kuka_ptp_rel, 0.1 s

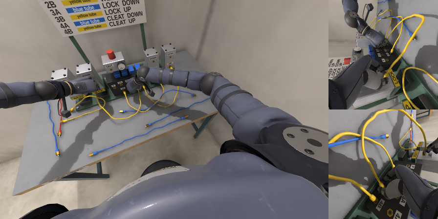R joints 66 17 -81 74 57 -49 -52, 650 -2 50, 61 -20 -76, -8 95 -30, 1, tips 16 35 124, 16 56 126, 7 45 62, -10 43 56, -22 41 51. L joints 114 45 -146 97 36 7 8, 627 218 142, 68 3 -74, -5 100 0, 1, tips 16 -34 124, 17 -56 125, 7 -45 63, -10 -43 56, -22 -42 51. Torso joints 753. Base. Camera 115 -21 600, 50 -16 -85, -30 -95 0

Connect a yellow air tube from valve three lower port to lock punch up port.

R: PTP_REL {A1 0.04, A2 0.29, A3 0.02, A4 0.97, A5 -0.45, A6 -0.39, A7 0.73}
R: GRIP(0.3)
R: SET_thumb({thumb_x -0.1, thumb_y -2.1, thumb_z 1.0})
R: SET_index({index_x 0.0, index_y 1.9, index_z 0.9})
L: PTP_REL {A1 0.37, A2 0.51, A3 -0.04, A4 0.81, A5 -0.18, A6 -0.41, A7 -0.09}
L: GRIP(0.4)
L: SET_index({index_x 0.0, index_y 0.1, index_z 1.0})
SET_torso({t1 -0.9})
